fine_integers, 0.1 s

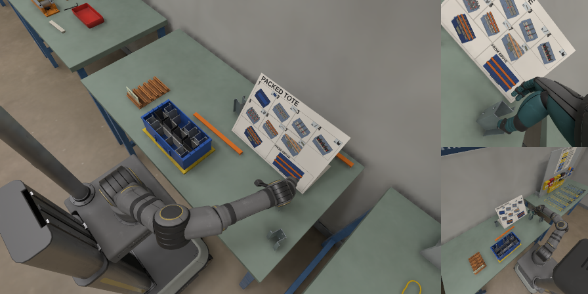R 491 -327 114, 0 0 -100, 100 6 0, 52, tips 13 7 105, 18 72 106, 4 71 105. Base. Camera 61 -450 1031, 36 39 -85, 74 -67 0
49150,-32749,11418,-21562,-22837,-50,5170,1265,719,10460,1766,7155,10554,363,7144,10547,0,0,0

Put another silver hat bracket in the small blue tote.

49111,-32775,11192,-21561,-22837,-50,5152,1271,715,10460,1762,7175,10554,368,7126,10551,3,-17,1
